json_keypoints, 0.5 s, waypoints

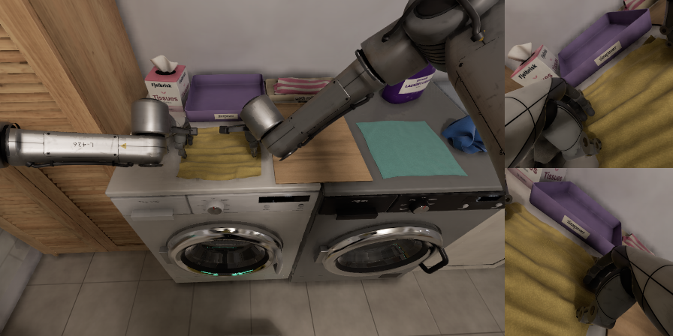R 685 -2 17, 3 0 -100, 100 0 3, 40, tips 14 23 134, 25 78 135, 6 79 135, -11 80 132. L 679 207 17, 3 0 -100, -100 -1 -3, 39, tips 14 -23 134, 25 -78 135, 6 -79 135, -11 -79 131. Base. Head 0 49. Camera 135 1 548, 66 0 -76, 0 -100 0
{"right": {"points": [681.0, -1.8, 137.1, 654.8, -2.0, 16.2, 714.7, -1.8, 18.1], "thumb": [14.0, 22.7, 133.8], "index": [24.7, 78.5, 135.1], "middle": [6.3, 79.0, 134.9], "ring": [-11.3, 79.6, 131.5]}, "left": {"points": [674.7, 206.9, 136.8, 649.1, 206.7, 16.0, 708.0, 207.0, 17.9], "thumb": [14.1, -23.1, 133.8], "index": [24.5, -78.1, 135.1], "middle": [6.2, -78.5, 135.2], "ring": [-11.2, -79.1, 131.4]}, "base": [0.0, 0.0, 0.000], "head": [0.000, 0.851]}

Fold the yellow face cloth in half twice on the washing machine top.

{"right": {"points": [681.3, -1.8, 131.3, 658.0, -2.0, 10.5, 711.9, -1.8, 12.2], "thumb": [14.2, 29.3, 133.4], "index": [24.7, 75.5, 135.1], "middle": [6.3, 78.4, 134.7], "ring": [-11.3, 74.6, 131.5]}, "left": {"points": [674.6, 206.6, 131.1, 649.0, 206.4, 10.2, 708.1, 206.8, 12.1], "thumb": [14.2, -22.7, 133.9], "middle": [6.2, -78.4, 135.3], "ring": [-11.2, -79.0, 131.4]}, "base": [0.1, 0.0, 0.000]}
